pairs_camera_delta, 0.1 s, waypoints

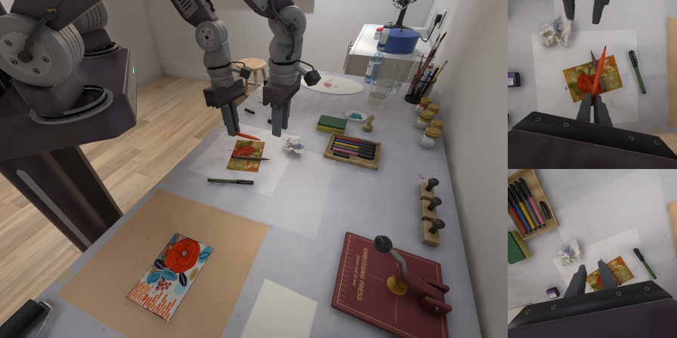R 73 -114 660, 3 68 74, -53 63 -56, 27. L -62 -119 730, 15 80 58, -65 52 -56, 9. Camera 482, -2 -74 -68

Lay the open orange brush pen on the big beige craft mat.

R: position x=-75 y=-2 z=+5 rotation rx=+1.9 ry=-2.0 rz=+9.5 | L: position x=+0 y=+0 z=+0 rotation rx=+0.3 ry=+0.3 rz=+0.5 grip=-9
